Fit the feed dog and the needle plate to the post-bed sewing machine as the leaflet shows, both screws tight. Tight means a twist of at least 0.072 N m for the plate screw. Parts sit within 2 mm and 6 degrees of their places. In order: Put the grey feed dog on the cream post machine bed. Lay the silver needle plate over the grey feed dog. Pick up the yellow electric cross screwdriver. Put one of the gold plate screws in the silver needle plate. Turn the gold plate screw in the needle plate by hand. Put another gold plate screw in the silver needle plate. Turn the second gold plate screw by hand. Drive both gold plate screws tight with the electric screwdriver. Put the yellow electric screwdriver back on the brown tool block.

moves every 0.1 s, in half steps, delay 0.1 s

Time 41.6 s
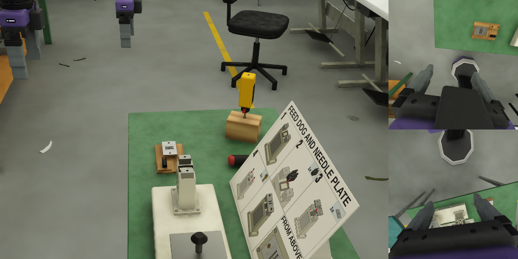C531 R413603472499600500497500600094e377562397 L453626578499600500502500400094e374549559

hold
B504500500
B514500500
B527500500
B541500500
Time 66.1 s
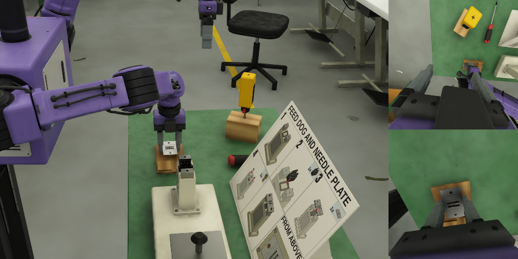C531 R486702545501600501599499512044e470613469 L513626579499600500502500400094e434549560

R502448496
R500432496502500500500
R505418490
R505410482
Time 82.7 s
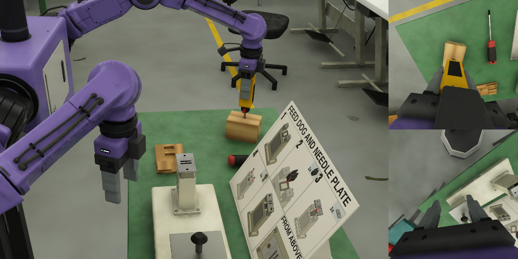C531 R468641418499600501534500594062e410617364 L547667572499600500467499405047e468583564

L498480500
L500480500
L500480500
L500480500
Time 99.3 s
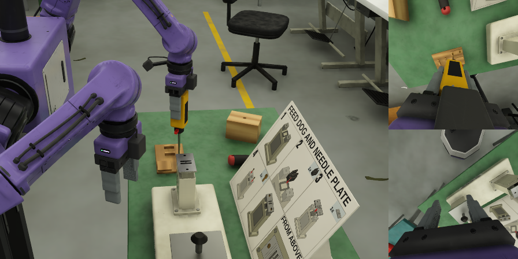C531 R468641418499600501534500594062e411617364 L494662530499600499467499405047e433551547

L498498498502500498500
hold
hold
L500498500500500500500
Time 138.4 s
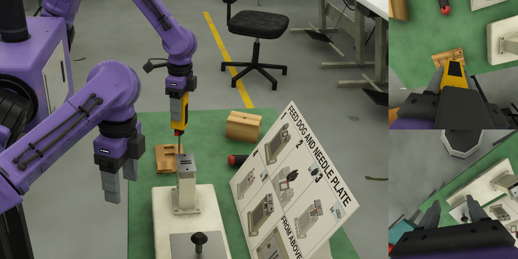C531 R467641418499600501534500594062e411617364 L493664530499600498467498405047e435551548

hold
hold
hold
L500502500
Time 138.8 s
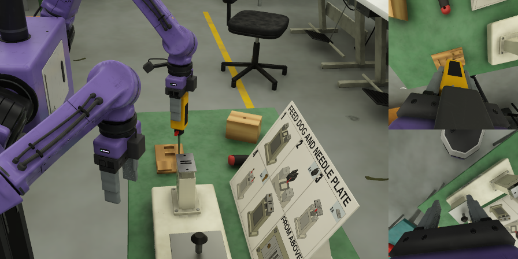C531 R467641418499600501534500594062e411617364 L493664530499600499468498405047e435551548

hold
hold
L502504500
hold
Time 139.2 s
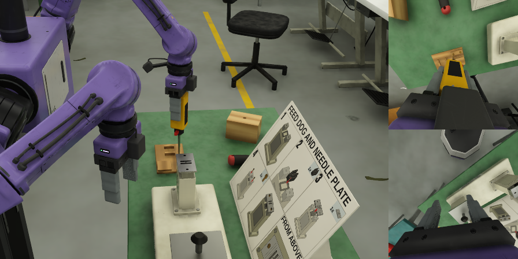C531 R467641418499600501534500594062e411617364 L493664530499600499467498405047e435551548

hold
hold
hold
hold
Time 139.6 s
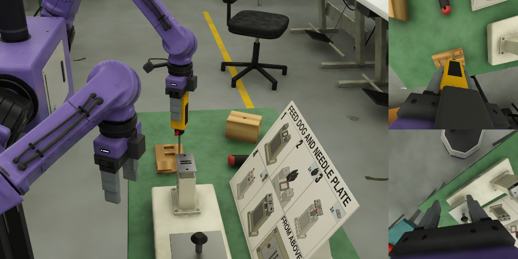C531 R467641418499600501534500594062e411617364 L494664530499600499467499405047e435551548

L500500500
hold
L498498500
hold
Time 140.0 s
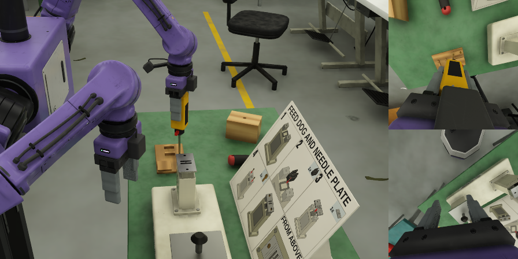C531 R467641418499600501534500594062e411617364 L494664530499600499467499405047e435551548

hold
L500498500
hold
hold
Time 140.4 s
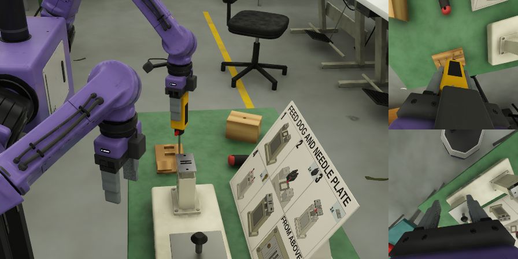C531 R467641418499600501534500594062e411617364 L494664530499600499467499405047e435551548

hold
hold
hold
L500500500
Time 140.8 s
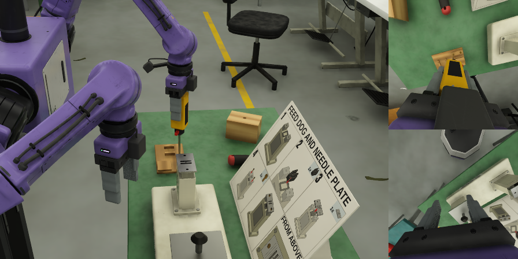C531 R468641418499600501534500594062e411617364 L494664530499600498467498405047e435551548

hold
hold
hold
hold
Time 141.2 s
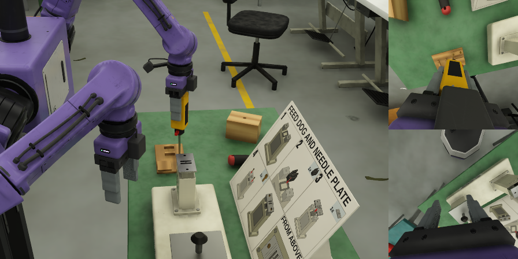C531 R467641418499600501534500594062e411617364 L494664530499600498467498405047e435551549

hold
L500498500
hold
hold
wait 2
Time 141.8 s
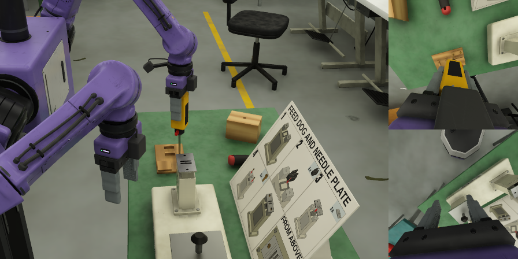C531 R467641418499600501534500594062e411617364 L494664530499600498467498405047e435551549

hold
hold
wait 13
L500496500
hold
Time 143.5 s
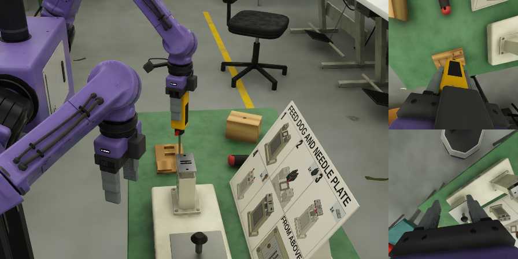C531 R468641418499600501534500594062e411617364 L494664530499600498467498405047e435551549

L500494500
L500494500
L500492500
hold
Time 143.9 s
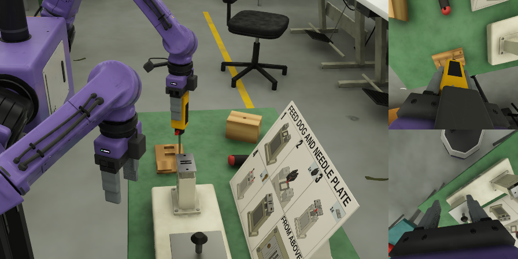C531 R468641418499600501534500594062e411617364 L494663530499600498467498406047e435551549

L498492500
hold
L498494500
L500494500
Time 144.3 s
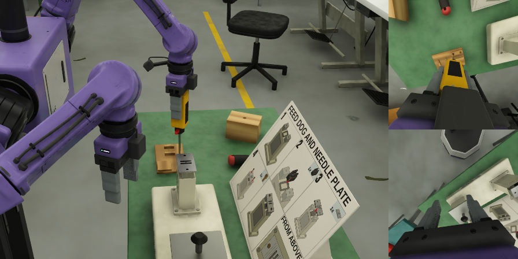C531 R468641418499600501534500594062e411617364 L494663530499600498467498405047e434551549

L500492500
hold
L500492500
hold
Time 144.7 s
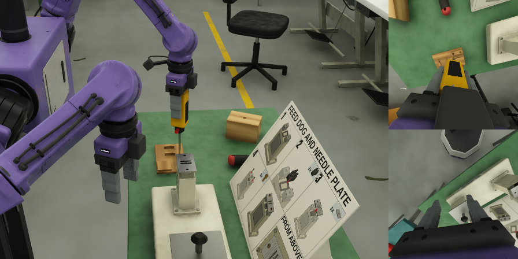C531 R468641418499600501534500594062e411617364 L494662530499600498467498405047e434550549

L500494500
L500494500
L500494500
L498494500
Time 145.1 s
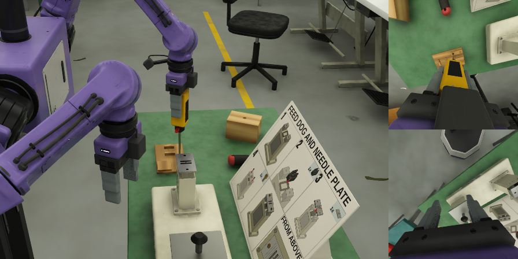C531 R468641418499600501534500594062e411617364 L494661530499600498467498405047e433550549

L498494500
L498494500
L500492500
hold
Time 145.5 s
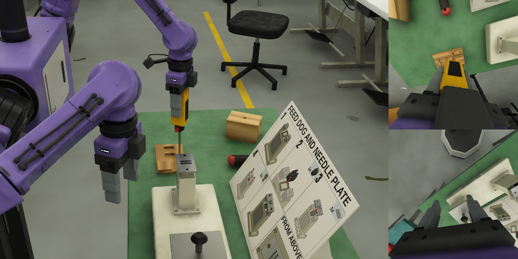C531 R468641418499600501534500594062e411617364 L494661530499600498467498406047e433550549

L500492500
hold
L498494500
hold
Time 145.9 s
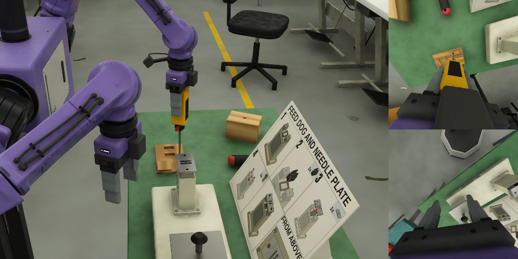C531 R468641418499600501534500594062e411617364 L494660530499600498467498406047e433550549

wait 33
L500496500
L500492500
L500490500
L498488500
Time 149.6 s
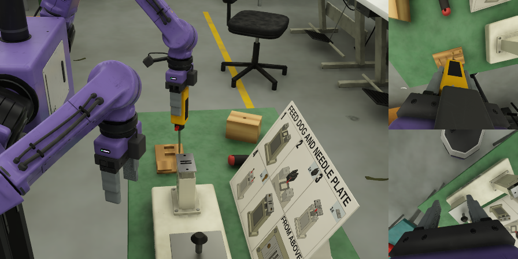C531 R468641418499600501534500594062e411617364 L494659530499600498467498405047e432550549

L498488500
L498486500
L500486500
L500486500
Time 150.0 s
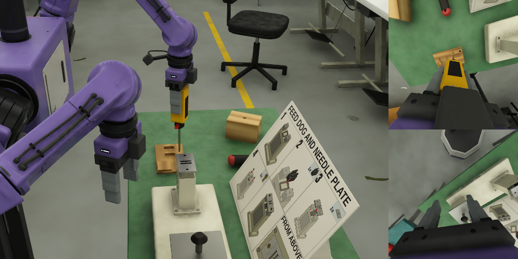C531 R468641418499600501534500594062e411617364 L494658530499600498467498406047e431549550

L500488500
L500488500
L500486500
L500486500
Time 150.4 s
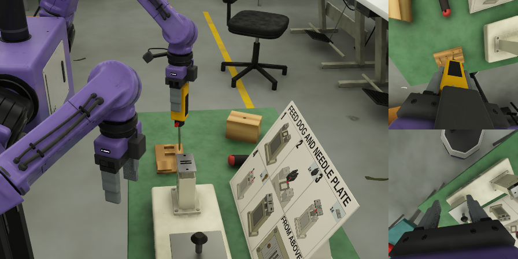C531 R468641418499600501534500594062e411617364 L494656530499600498467498405047e430549550

L500488500
hold
hold
hold
